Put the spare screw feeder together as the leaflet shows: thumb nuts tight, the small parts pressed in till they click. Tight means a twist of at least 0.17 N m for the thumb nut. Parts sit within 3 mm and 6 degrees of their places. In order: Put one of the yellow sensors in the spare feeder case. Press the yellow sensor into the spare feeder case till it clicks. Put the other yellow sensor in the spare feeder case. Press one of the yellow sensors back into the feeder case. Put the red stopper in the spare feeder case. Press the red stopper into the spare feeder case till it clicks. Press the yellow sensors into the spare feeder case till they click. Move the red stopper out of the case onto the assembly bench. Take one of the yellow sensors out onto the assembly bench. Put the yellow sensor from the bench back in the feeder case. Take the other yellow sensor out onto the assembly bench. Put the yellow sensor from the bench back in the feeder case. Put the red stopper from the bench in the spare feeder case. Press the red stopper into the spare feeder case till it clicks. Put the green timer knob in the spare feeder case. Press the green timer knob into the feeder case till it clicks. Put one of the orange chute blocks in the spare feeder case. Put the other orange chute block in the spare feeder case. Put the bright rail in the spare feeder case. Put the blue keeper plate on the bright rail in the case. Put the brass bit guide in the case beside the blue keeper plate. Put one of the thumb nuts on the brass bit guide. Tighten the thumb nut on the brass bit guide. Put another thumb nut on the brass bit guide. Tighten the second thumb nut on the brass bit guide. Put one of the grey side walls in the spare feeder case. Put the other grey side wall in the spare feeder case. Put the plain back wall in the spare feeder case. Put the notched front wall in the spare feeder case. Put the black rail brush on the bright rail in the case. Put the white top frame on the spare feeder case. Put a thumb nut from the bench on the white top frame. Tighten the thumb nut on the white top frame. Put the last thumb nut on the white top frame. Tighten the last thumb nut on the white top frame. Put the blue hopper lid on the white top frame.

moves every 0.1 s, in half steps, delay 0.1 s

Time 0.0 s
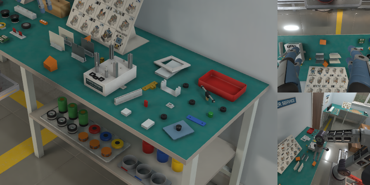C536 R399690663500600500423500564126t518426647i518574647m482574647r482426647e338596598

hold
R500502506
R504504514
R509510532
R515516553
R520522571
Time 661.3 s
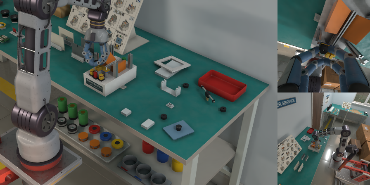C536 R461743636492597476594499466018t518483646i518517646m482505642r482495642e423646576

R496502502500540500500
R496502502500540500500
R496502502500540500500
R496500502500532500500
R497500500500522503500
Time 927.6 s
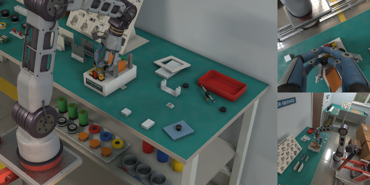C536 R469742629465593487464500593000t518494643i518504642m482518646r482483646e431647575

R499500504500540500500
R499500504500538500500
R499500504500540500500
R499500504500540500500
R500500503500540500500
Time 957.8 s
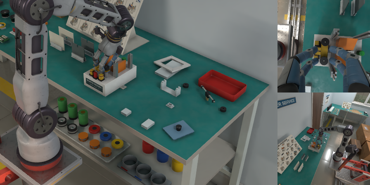C536 R470740633470593522558500582030t518477647i518523647m482523647r482477647e422645564

R492438509494502492500
R482432524491504486500
R474444541488504484500i500499500m500499500r500501500
R463466560488504484500t500501500
R456490576489504488500t500502500i500498500m500498500r500502500
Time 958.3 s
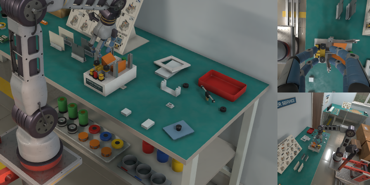C536 R465727640481597515560500580029t518478647i518522647m482522647r482478647e417645562

R453504586491504489500t500504499i500495499m500495499r500505499
R452508591492504488500t500501500i500499500m500499500r500502500
R453508589492504488500t500503499i500496499m500496499r500504499
R453510586492504488500t500500501i500501500m500501500r500499500
R451516582492504491500
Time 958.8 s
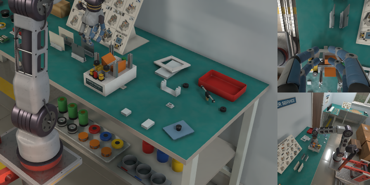C536 R454729662492599507563500578022t518481646i518519646m482519646r482482646e421646574

R448522582494502492500
R448528580495502493500t500499500
R448532577495502493500
R451536574495502493500
R455542569497502495500
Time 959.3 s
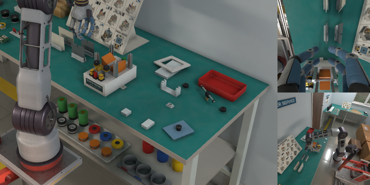C536 R442736682498600501564500577025t518480647i518520646m482520646r482480646e422650592

R466550553498500496500
R478554534
R488546516
R495532506
R499516501
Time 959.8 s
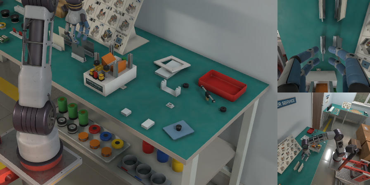C536 R437747690500600500564500576025t518480647i518520646m482520646r482480646e421654602

hold
hold
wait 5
R500502500t500501500
R500506500t500503499i500497499m500497499r500503499
R499512499500502500500t500508497i500490497m500490497r500511497
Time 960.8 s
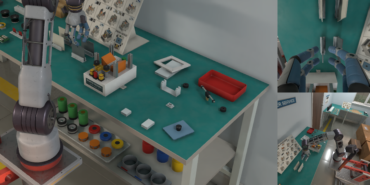C536 R437748690500600500564500577024t518481647i518520646m482520646r482480646e421654602

R497518497t500502500i500498501m500498501r500502501
R497524497t500502500i500498500m500498500r500502500
R498526496t500506499i500493498m500493498r500507498
R500526497t500499500i500500501m500500501r500501500
R500522497t500503499i500495499m500495499r500506499
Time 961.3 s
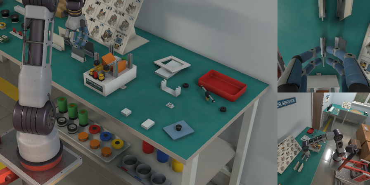C536 R436753689500600500565500576009t518488645i518512645m482512645r482489645e421655603

R501518501t500496502i500504502m500504502r500495502
R500510500t500498501
hold
R500502500
hold
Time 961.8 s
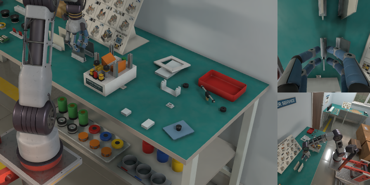C536 R436756689500600500565500576016t518484646i518515646m482515646r482485646e421655604

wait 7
Rt500502500i500497500m500497500r500503500
Ri500497499m500497499r500503499
Rt500508497i500487495m500487495r500513495
Rt500501500i500498500m500498500r500501500
Rt500503499i500496499m500496499r500504499
Rt500509496i500488494m500487494r500513494
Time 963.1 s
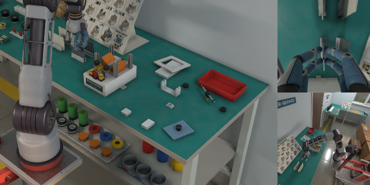C536 R436756689500600500565500576004t518489645i518509645m482509645r482490645e421655604

Rt500517492i500477488m500477488r500523488
Rt500513494i500482491m500481490r500520490
Rt500515493i500478488m500477487r500524487
Rt500516492i500477487m500476486r500525486
Ri500476486
Rm500475485
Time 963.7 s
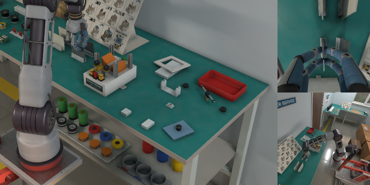C536 R436756689500600500565500576000t518492644i518506644m482507644r482493644e421655604

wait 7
R500492500
R500480500
R500460500
R501444499500496500500
R505428497500486500500
R510422495500476500500
